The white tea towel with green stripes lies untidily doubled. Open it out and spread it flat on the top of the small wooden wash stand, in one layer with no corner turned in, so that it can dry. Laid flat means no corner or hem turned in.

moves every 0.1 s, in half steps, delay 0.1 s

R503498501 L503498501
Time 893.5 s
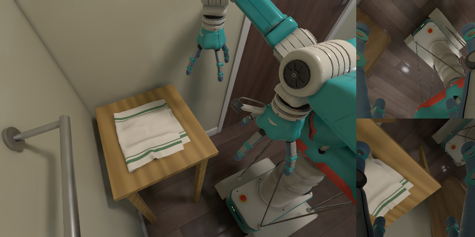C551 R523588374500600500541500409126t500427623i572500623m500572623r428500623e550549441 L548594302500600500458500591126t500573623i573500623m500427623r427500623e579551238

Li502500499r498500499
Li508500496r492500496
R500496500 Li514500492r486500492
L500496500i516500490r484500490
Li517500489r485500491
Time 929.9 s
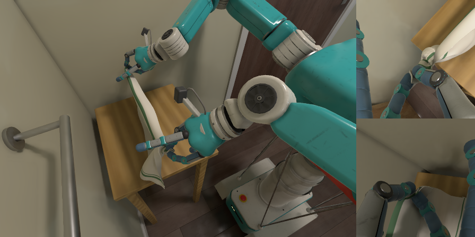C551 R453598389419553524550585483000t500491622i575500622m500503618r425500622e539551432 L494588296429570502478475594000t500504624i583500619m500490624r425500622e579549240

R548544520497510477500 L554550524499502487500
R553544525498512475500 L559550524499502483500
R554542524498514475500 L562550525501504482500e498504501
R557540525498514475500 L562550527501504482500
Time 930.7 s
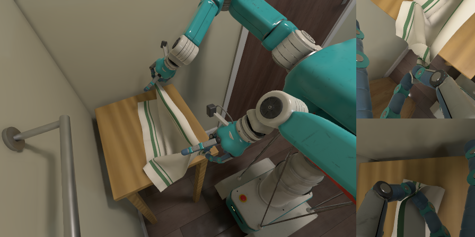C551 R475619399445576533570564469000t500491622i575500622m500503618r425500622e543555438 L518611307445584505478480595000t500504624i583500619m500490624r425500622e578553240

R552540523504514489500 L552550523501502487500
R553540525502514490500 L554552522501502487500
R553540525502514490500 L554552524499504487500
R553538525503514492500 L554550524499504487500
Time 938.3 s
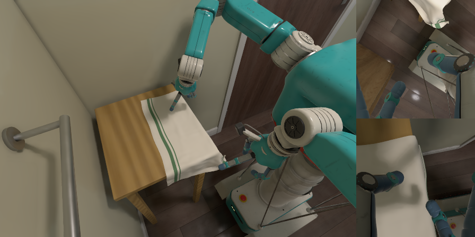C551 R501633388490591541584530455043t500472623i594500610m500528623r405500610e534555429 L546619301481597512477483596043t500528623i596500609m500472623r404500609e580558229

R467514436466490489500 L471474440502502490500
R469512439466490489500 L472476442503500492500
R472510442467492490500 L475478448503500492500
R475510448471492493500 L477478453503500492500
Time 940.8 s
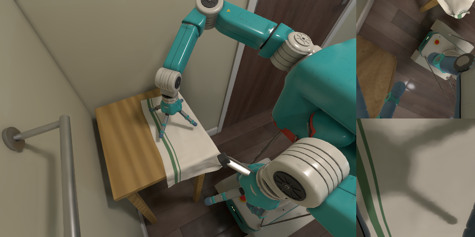C551 R490648364500600500591500459126t500397602i602500602m500602602r397500601e525563420 L536611280493598516476483596043t500528623i596500609m500472623r404500609e586560216

R501524502
R501518502
R502512499
R500506500
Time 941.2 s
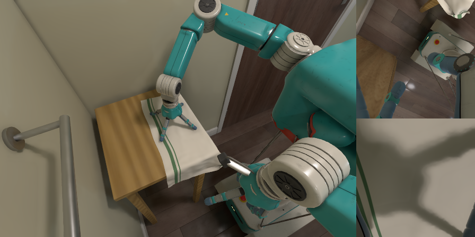C551 R490654364500600500591500459126t500397602i602500602m500603602r397500601e524566419 L536611280493598516476483596043t500528623i596500609m500472623r404500609e586560216

R493504499t500497497
R485504496i503500496m500503496r498500497
R475502493t500497496i503500496
R468502492i503500496m500503496
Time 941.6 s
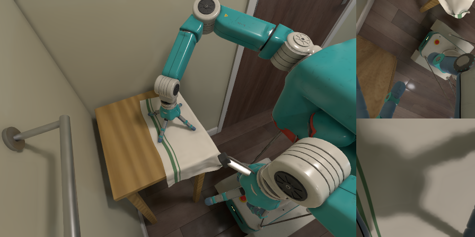C551 R488654363500600500591500460126t500396600i604500600m500604600r396500600e523566418 L536611280492598516476483596043t500528623i596500609m500472623r404500609e586560216

R460502489r498500497
R455500487500500500500t500500499
R450500485t500500499
R445500485t500500499i503500497
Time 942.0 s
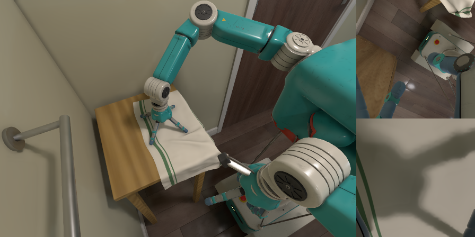C551 R478654361500600500592500460126t500396600i605500599m500605599r396500600e520569413 L536611280492598516476483596043t500528623i596500609m500472623r404500609e586560216

R445502485i502500498m500501499e482516455
R448502486501498497500i502500498r497500496
R450504487t500498497
R455504487t500497496i504500495
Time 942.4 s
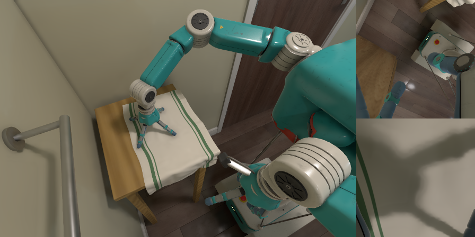C551 R467654357500600501592500460126t500397601i603500602m500604600r396500600e517572404 L536611280492598516476483596043t500528623i596500609m500472623r404500609e586560216

R462504488t500497496m500502497r497500496
R471504493i502500497
R484502498t500498497m500502497r497500496
R496502500500500500500
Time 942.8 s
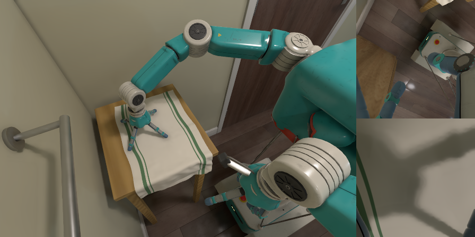C551 R459654355500600500592500461126t500395599i604500600m500604600r395500599e514577397 L536611280492598516476483596043t500528623i596500609m500472623r404500609e586560216

hold
Ri502500497
Rm500503497r496500495
hold
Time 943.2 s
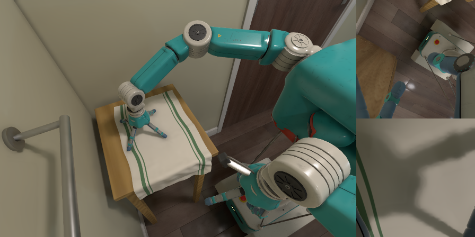C551 R459654355500600500592500461126t500395599i604500600m500604600r395500600e514577396 L536611280493598516476483596043t500528623i596500609m500472623r404500609e586560216

hold
Rt500499499i503500497m500504495
Rr496500493
hold
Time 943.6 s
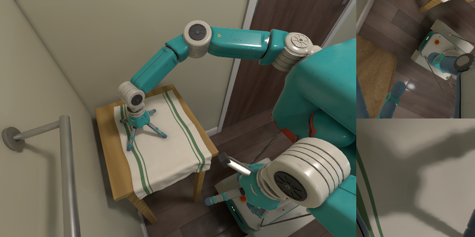C551 R459654355500600499592500461126t500395599i604500600m500604600r396500600e514577396 L536611280493598516476483596043t500528623i596500609m500472623r404500609e586560216

Rt500499499i503500495m500504494
hold
Ri503500495
Ri502500498r496500494
